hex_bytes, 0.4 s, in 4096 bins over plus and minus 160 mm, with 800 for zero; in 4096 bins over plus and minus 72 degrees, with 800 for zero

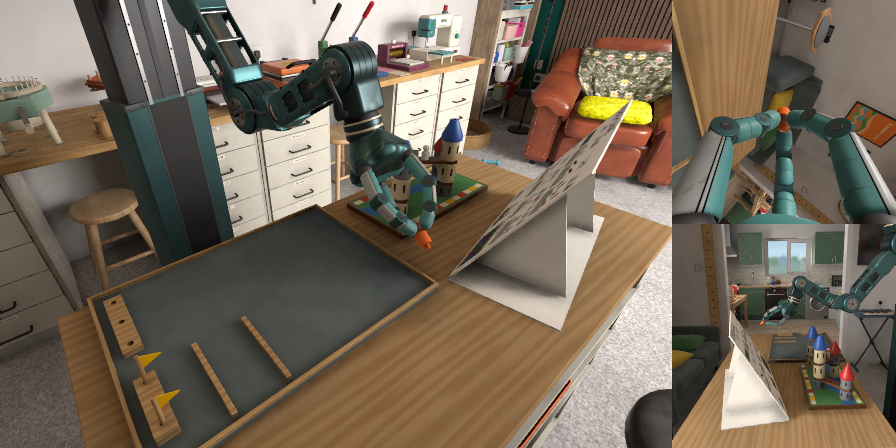R 105 282 420, 41 52 -75, 8 -84 -53, 9, tips 0 -13 152, 10 6 152, -12 7 152. Base. Camera 470, -1 56 83, 100 2 0

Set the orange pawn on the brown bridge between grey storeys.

D3565C650907765A51FFF800800800800800800800800800800800800
